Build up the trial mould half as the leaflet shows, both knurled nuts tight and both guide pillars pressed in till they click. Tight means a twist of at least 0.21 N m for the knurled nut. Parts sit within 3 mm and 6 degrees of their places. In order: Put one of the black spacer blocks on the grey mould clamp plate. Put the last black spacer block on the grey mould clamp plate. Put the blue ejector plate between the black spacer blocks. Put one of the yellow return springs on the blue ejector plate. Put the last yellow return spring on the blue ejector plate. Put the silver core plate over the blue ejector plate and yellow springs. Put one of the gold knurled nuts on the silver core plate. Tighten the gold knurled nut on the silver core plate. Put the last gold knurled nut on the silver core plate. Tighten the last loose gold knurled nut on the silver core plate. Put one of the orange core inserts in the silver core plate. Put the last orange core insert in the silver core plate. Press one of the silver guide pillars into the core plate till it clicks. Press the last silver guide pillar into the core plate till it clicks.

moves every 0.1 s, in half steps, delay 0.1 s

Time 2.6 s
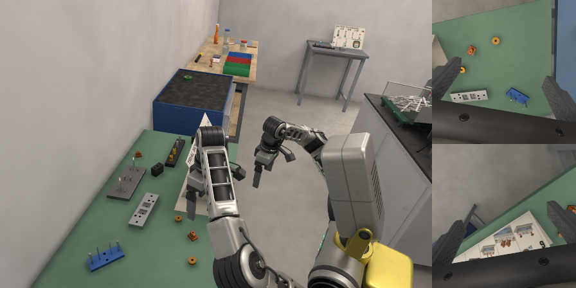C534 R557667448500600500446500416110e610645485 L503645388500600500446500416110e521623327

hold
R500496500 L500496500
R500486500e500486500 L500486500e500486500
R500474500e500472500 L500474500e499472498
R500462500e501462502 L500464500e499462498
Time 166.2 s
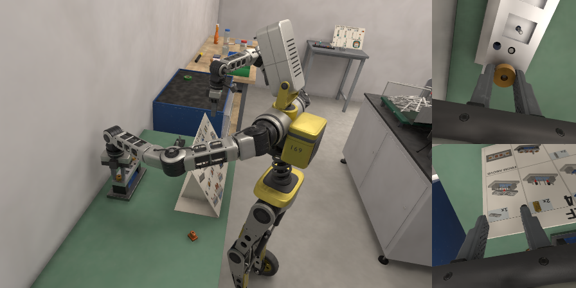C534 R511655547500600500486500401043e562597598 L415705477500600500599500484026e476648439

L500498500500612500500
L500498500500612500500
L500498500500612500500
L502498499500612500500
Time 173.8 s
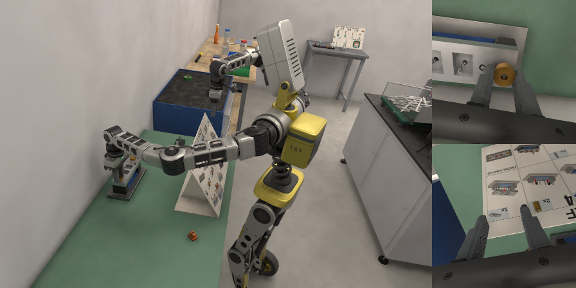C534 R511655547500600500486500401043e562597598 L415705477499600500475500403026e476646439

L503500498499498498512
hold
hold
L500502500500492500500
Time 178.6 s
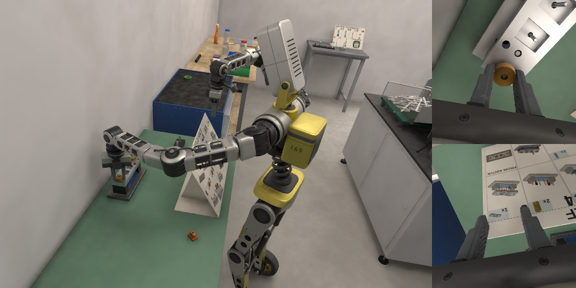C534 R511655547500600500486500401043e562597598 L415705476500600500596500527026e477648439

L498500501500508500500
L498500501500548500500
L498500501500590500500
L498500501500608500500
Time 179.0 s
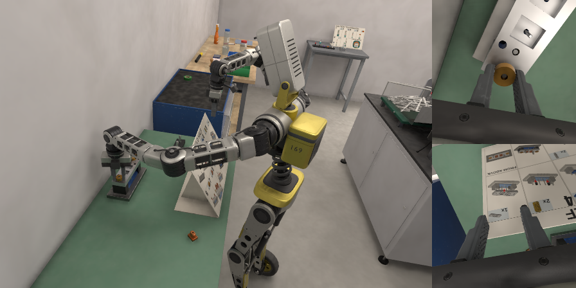C534 R511655547500600500486500401043e562597598 L415705476500600500600500504026e477648439

L498500501500612500500
L499500503500612500500
L500500500500612500500
L500500500500612500500
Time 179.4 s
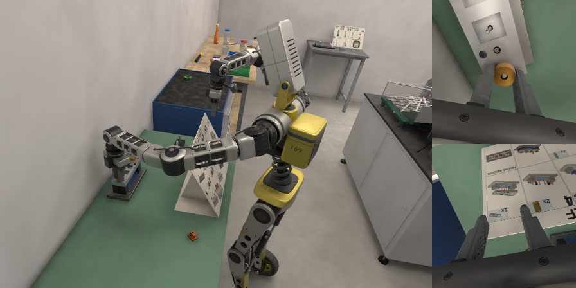C534 R511655547500600500486500401043e562597598 L415706477500600500570500429026e476647439

L502500499500610500500
L502500499500610500500
L502500499500604500500
L503500498500566500500
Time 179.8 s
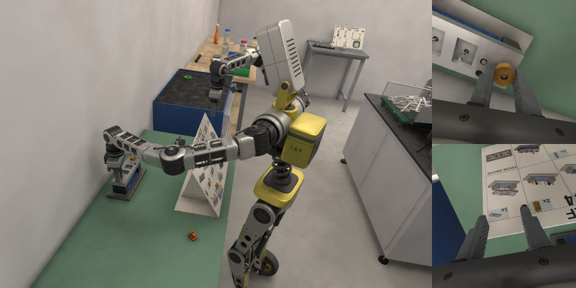C534 R511655547500600500486500401043e562597598 L415706477500600500496500400026e476646439

L503500498500524500500
hold
hold
L502500496500500500514
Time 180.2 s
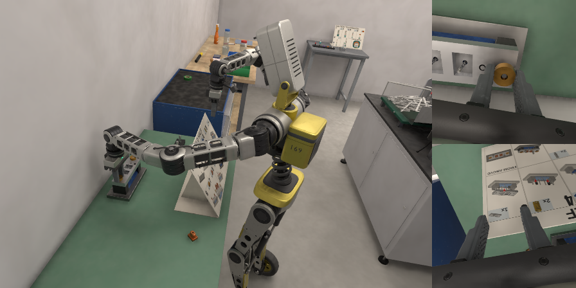C534 R511655547500600500486500401043e562597598 L415706477500600500476500403026e476646439

L502500496500500500512
hold
hold
L500502500502490499500
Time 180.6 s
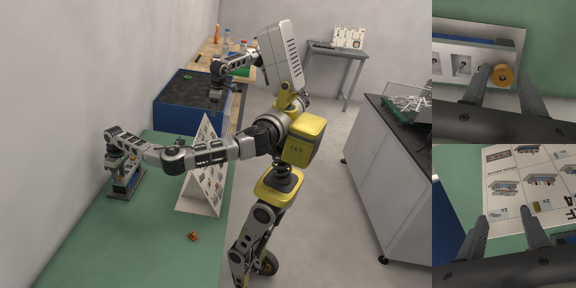C534 R511655547500600500486500401043e562597598 L415706477500600500475500403038e476646439

L500500500500452500500
L500500500500412500500
L501500502500394500500
L500500500500390500500
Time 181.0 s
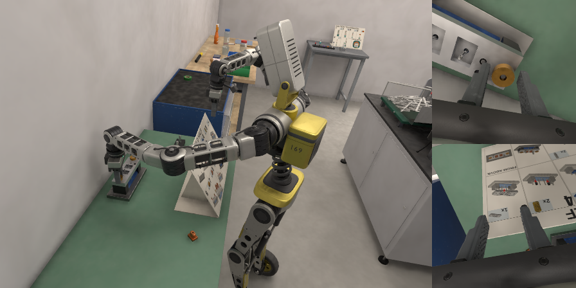C534 R511655547500600500486500401043e562597598 L415706477500600500520500402038e476647439

L500500500500388500500
L500500500500388500500
L500500500500388500500
L500500500500388500500
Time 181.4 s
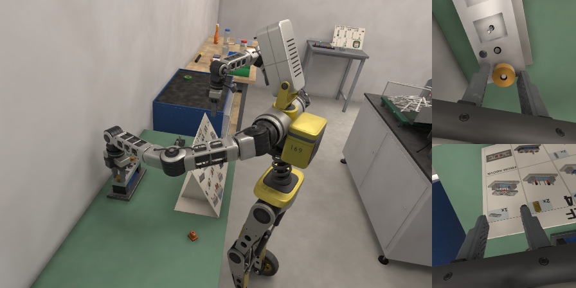C534 R511655547500600500486500401043e562597598 L415706477500600500586500449038e476647439

L500500500500388500500
L500500500500396500462
L500500500500436500500
L500500500500478500500
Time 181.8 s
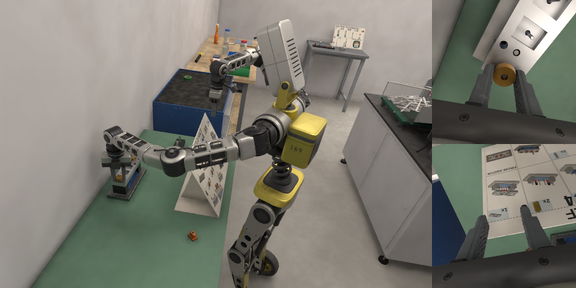C534 R511655547500600500486500401043e562597598 L415706477500600500597500523028e477648439

hold
L498500501500508500500
L498500501500546500500
L498500501500588500500
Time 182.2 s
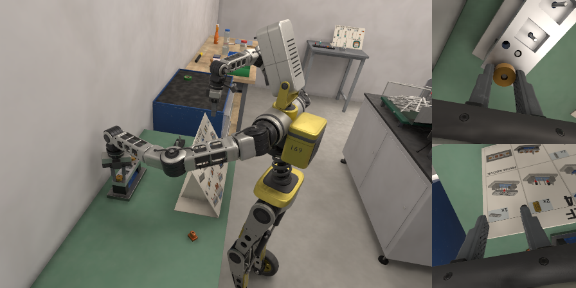C534 R511655547500600500486500401043e562597598 L415706477500600500597500525028e477648439

L498500501500608500500
L500500500500610500500
L500502500500612500500
L500502500500612500500
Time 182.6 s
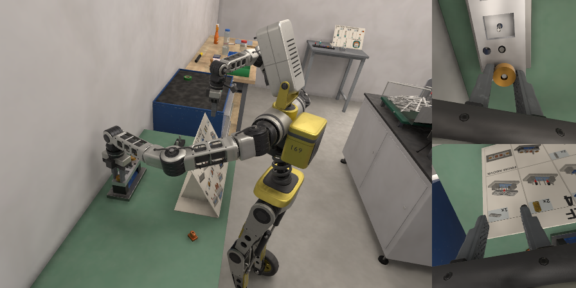C534 R511655547500600500486500401043e562597598 L415706477500600500584500445028e476647439

L500502500500612500500
L500502500500612500500
L502500499500612500500
L502500499500604500500
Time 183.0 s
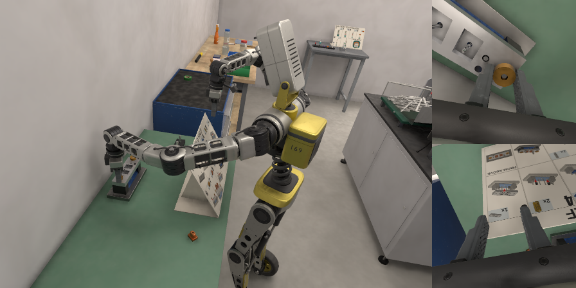C534 R511655547500600500486500401043e562597598 L415706477500600500515500401028e476647439

L503500498500564500500
L502500496500522500500
hold
hold
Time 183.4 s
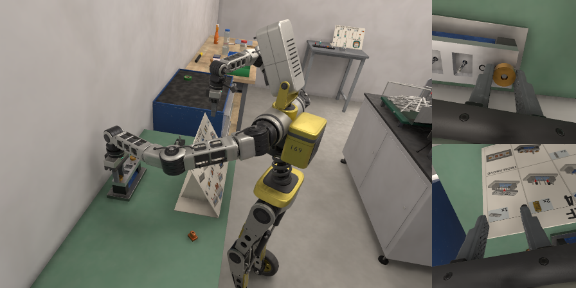C534 R511655547500600500486500401043e562597598 L415706477499600500476500403028e476646439

L502500496499500498515
L502500496499500498510
hold
hold
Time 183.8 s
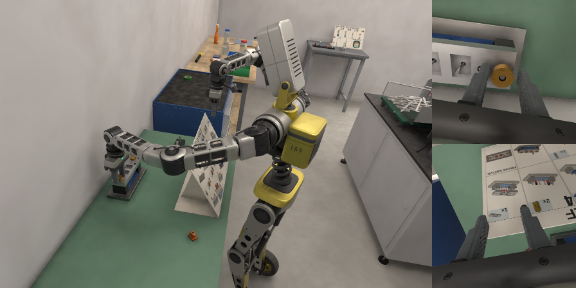C534 R511655547500600500486500401043e562597598 L415706476500600499476499403038e476646439

L498500501502492499500
L500500500500452500500
L501500502500412500500
L500500500500392500500
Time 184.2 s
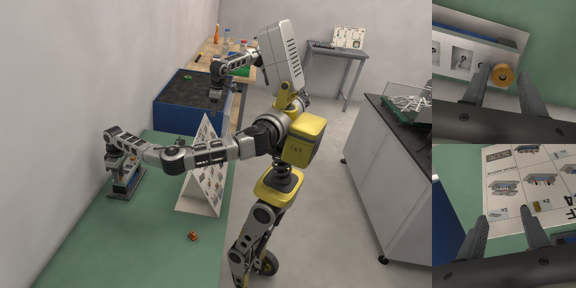C534 R511655547500600500486500401043e562597598 L415706477500600500500500400038e476646439

L500500500500388500500
L500500500500388500500
L500500500500390500500
L500502500500390500500
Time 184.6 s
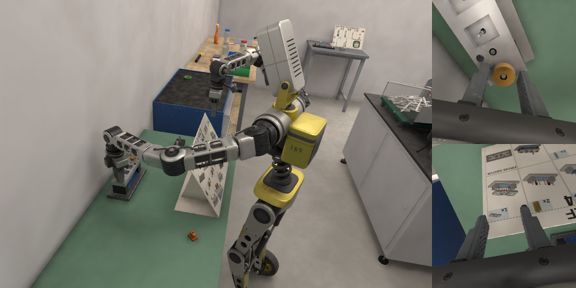C534 R511655547500600500486500401043e562597598 L415706477500600500574500432038e476647439

L500500500500388500500
L500500500500388500500
L500500500500396500462
L501502502500436500500
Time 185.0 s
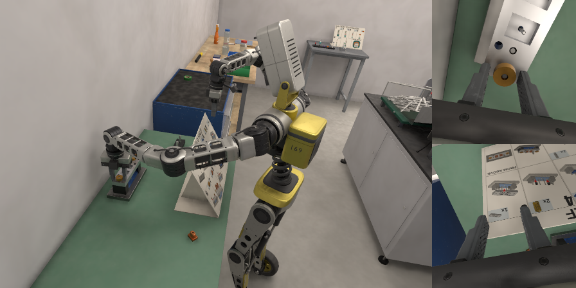C534 R511655547500600500486500401043e562597598 L415706476500600500600500508038e477648439

L501500502500478500500
hold
L500500500498508501500
L500500500498546501500
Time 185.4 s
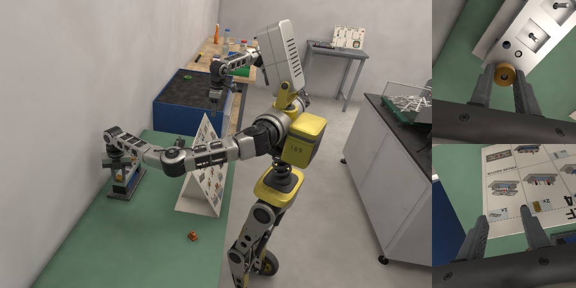C534 R511655547500600500486500401043e562597598 L415706476500600500596500526026e477648439

L500500500500588500500
L500500500500608500500
L500500500500610500500
L500500500500610500500
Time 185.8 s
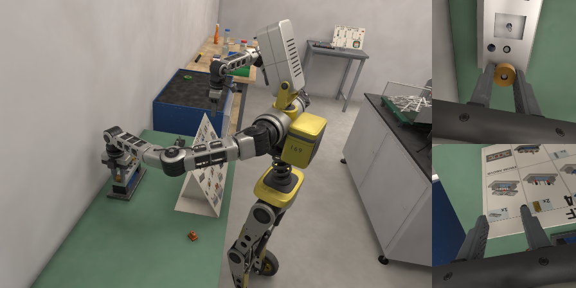C534 R511655547500600500486500401043e562597598 L415706476500600500593500463026e476648439

L500500500500612500500
L502500499500612500500
L503500501500612500500
L502500499500612500500
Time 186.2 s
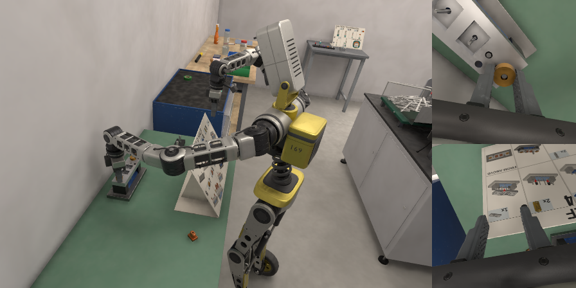C534 R511655547500600500486500401043e562597598 L415706477500600500536500407026e476647439

L502500499500604500500
L503500498500564500500
L503500498500524500500
hold
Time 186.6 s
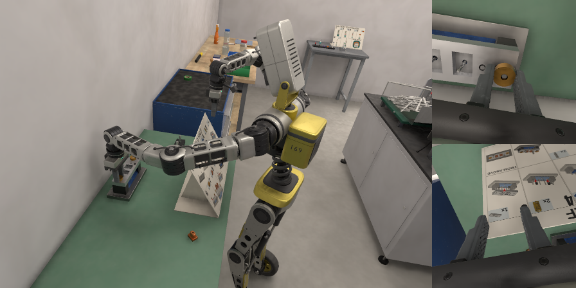C534 R511655547500600500486500401043e562597598 L415706477499600500477500403026e476646439

hold
L503500498499498498515
L503500498499498498512
hold
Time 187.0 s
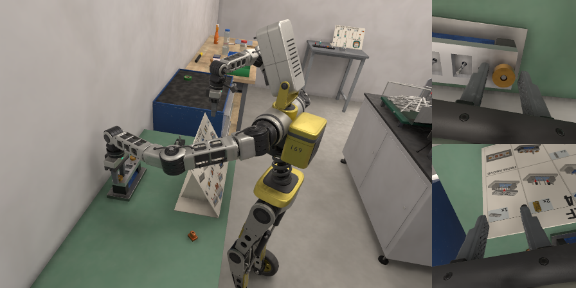C534 R511655547500600500486500401043e562597598 L415706477500600500476500403041e476646439

hold
L499500498500492500500
L499500498500454500500
L500500500500412500500
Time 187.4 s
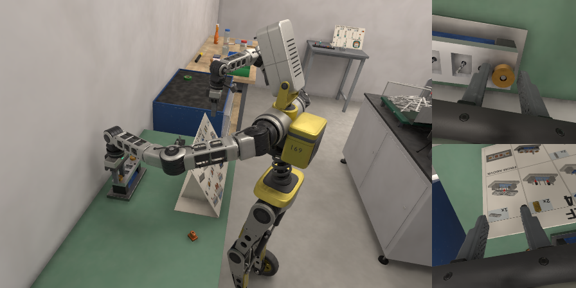C534 R511655547500600500486500401043e562597598 L415706477500600500482500402038e476646439

L500500500500392500500
L500500500500388500500
L500500500501388502500
L500500500501390502500
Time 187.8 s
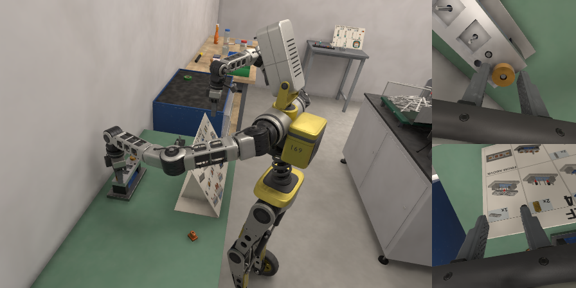C534 R511655547500600500486500401043e562597598 L415706477500600500549500413038e476647439

L500500500500390500500
L500500500500388500500
L500500500500388500500
L502500499500396500462
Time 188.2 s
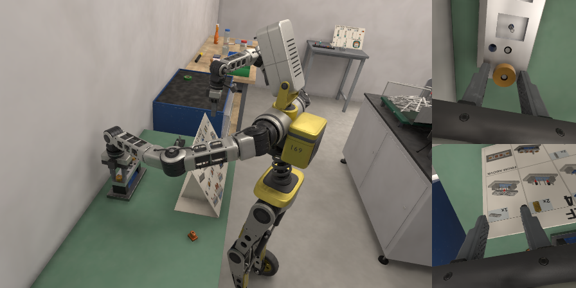C534 R511655547500600500486500401043e562597598 L415706477500600500599500488038e476648439

L500500500500434500500
L500500500
hold
L500500500500508500500
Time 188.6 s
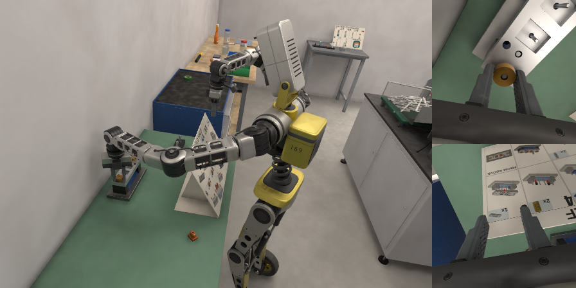C534 R511655547500600500486500401043e562597598 L415706476500600500596500527028e477648439

L500500500500546500500
L500500500500588500500
L500500500500608500500
L500500500500612500500
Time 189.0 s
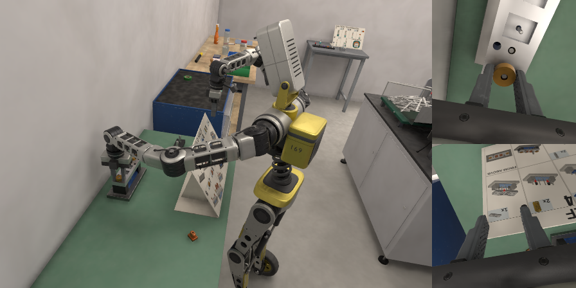C534 R511655547500600500486500401043e562597598 L415706476500600500599500484028e477648439

L501500502500612500500
L503500501500612500500
L503500501500612500500
L502500499500612500500
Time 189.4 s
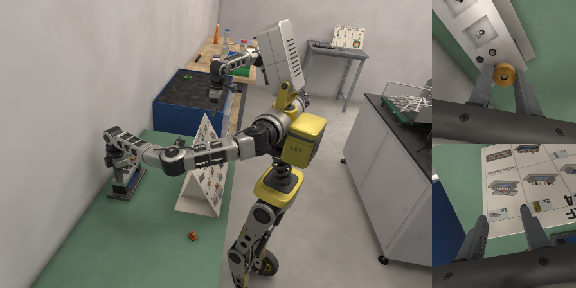C534 R511655547500600500486500401043e562597598 L415706477500600500554500416028e476647439

L502500499500610500500
L502500499500604500500
L503500498499566498500
hold
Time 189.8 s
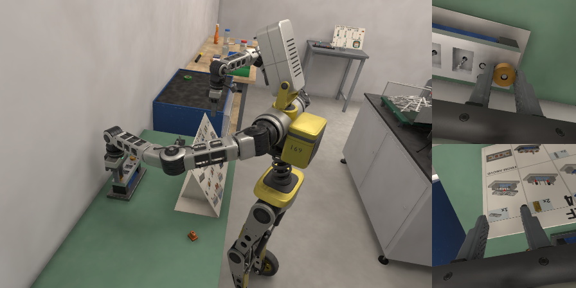C534 R511655547500600500486500401043e562597598 L415706477500600500480500402028e476646439

hold
hold
L502500496499500498515
L502500496499500498510
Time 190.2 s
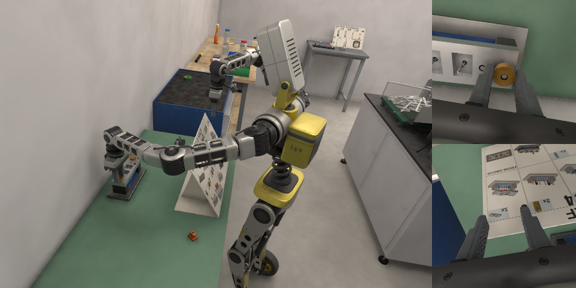C534 R511655547500600500486500401043e562597598 L415706477500600500476500403033e476646439

hold
hold
L501500502500474500500
L501500502500430500500
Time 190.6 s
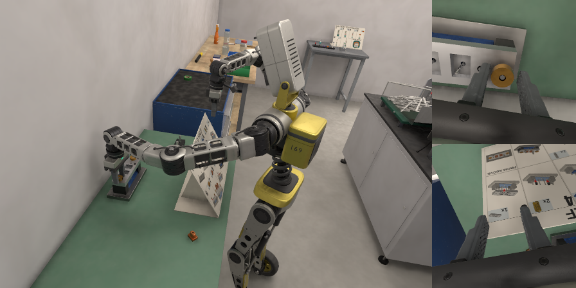C534 R511655547500600500486500401043e562597598 L415706476500600500478500402038e476646439

L500500500500400500500
L500500500500390500500
L500502500500388500500
L500500500500388500500
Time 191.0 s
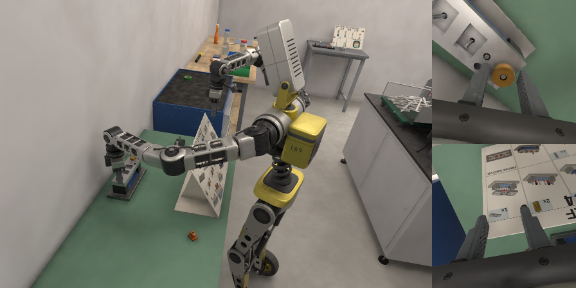C534 R511655547500600500486500401043e562597598 L415706477500600500549500413038e476647439

L500500500500390500500
L500500500500390500500
L500500500500388500500
L500500500500388500500
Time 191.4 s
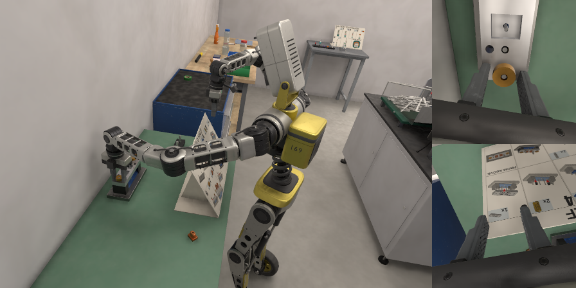C534 R511655547500600500486500401043e562597598 L415706477500600500597500477038e476648439

L500500500500414500462
L500500500498458501500
hold
hold
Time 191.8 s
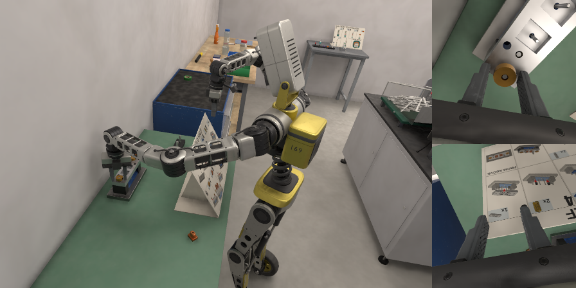C534 R511655547500600500486500401043e562597598 L415706476500600500596500527038e477648439

hold
hold
L500500500500524500500
L500500500502568499500
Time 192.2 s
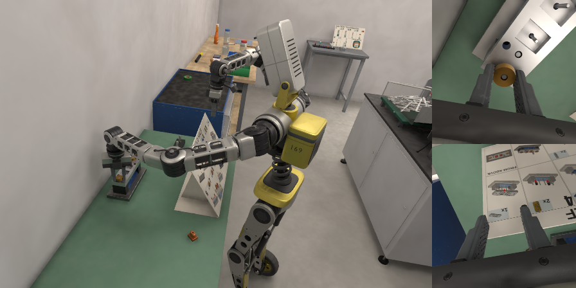C534 R511655547500600500486500401043e562597598 L415706477500600499597500525027e477648439

L500500500502600499500
L500500500500610500500
L500500500500612500500
L500500500500612500500
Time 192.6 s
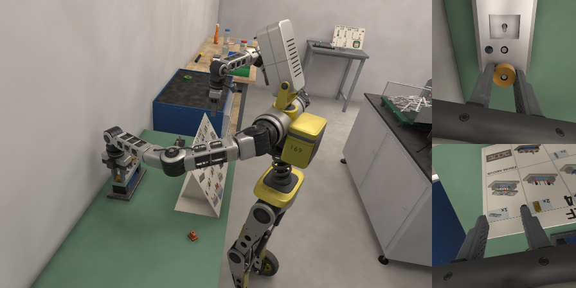C534 R511655547500600500486500401043e562597598 L415706477500600500589500454027e476648439

L500500500500612500500
L500500500500612500500
L502500499500612500500
L502500499500612500500
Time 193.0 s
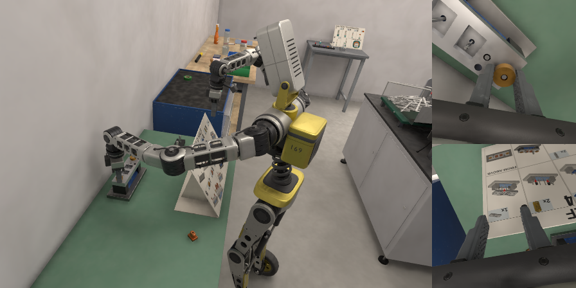C534 R511655547500600500486500401043e562597598 L415706477500600500526500403027e476647439

L502500499500586500500
L502500499500542500500
hold
hold
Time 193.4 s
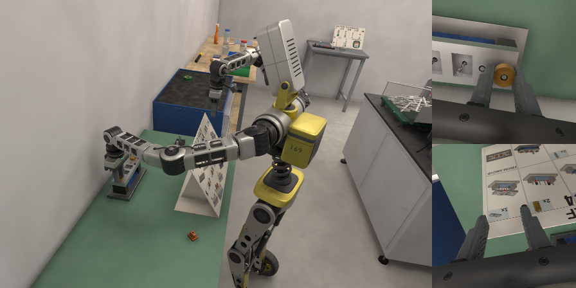C534 R511655547500600500486500401043e562597598 L415706477500600500476500403026e476646439

L502500499500500500514
L502500499500500500512
hold
hold
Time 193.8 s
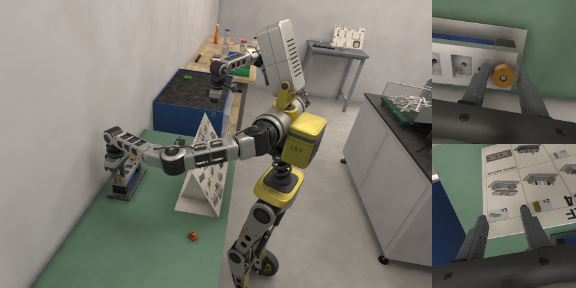C534 R511655547500600500486500401043e562597598 L415706477500600500475500403038e476646439

L500500500500490500500
L500500500500452500500
L500500500500412500500
L500500500500394500500
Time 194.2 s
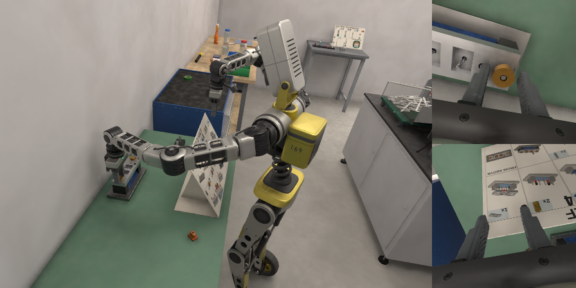C534 R511655547500600500486500401043e562597598 L415706477500600500500500400038e476647439

L500500500500390500500
L500500500500388500500
L500500500500388500500
L500500500500388500500
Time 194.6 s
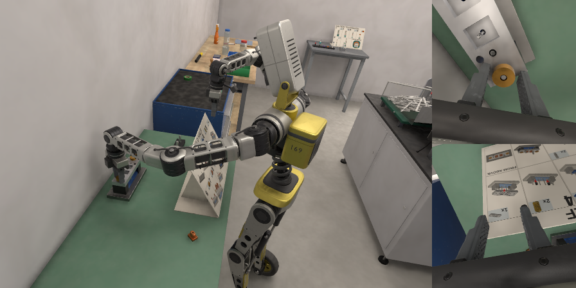C534 R511655547500600500486500401043e562597598 L415706477500600500573500432038e476647439

L500500500500388500500
L500500500500390500500
L500500500500396500462
L500500500500434500500
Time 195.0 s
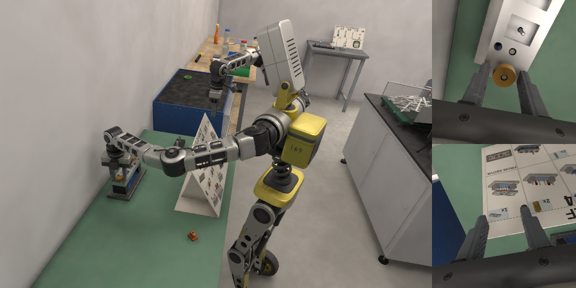C534 R511655547500600500486500401043e562597598 L415706477500600500600500498038e477648439

hold
hold
L498500501500508500500
L500500500500544500500
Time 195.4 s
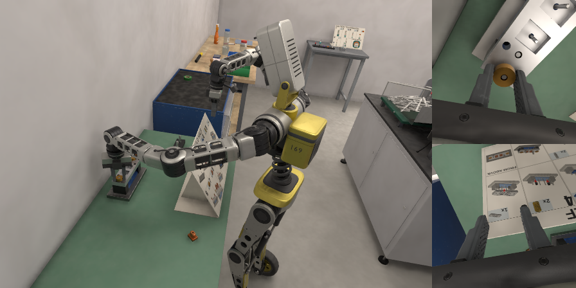C534 R511655547500600500486500401043e562597598 L415706477500600500596500526028e477648439

L499500498500584500500
L500500500500604500500
L500498500500608500500
L500498500500608500500
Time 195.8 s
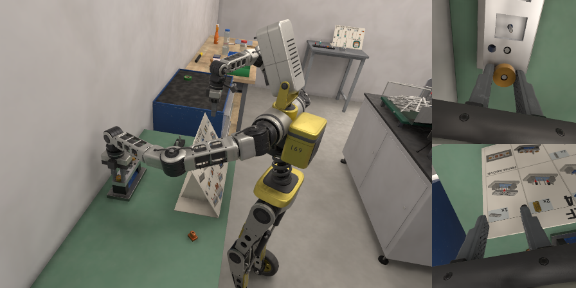C534 R511655547500600500486500401043e562597598 L415706477500600500597500475028e476648439

L500498500500606500500
L500498500500606500500
L500498500500608500500
L502498499500608500500
